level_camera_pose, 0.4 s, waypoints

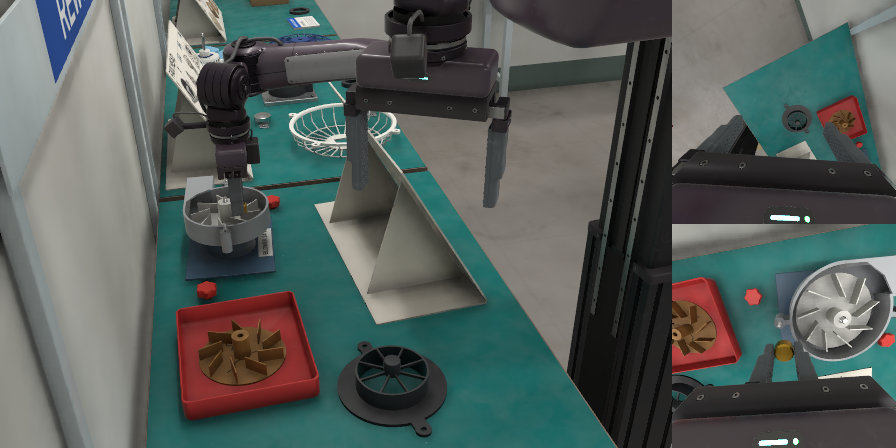R -190 591 1097, 0 100 -1, -12 1 99, 26. L 67 305 595, 0 100 0, -94 0 34, 110. Base. Camera 1514, -2 50 86, 100 4 0
R452648524500600499488501599026 L517576399500600500406500534110 B500500500

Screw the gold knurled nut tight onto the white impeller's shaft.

R444646545500600500469500595000
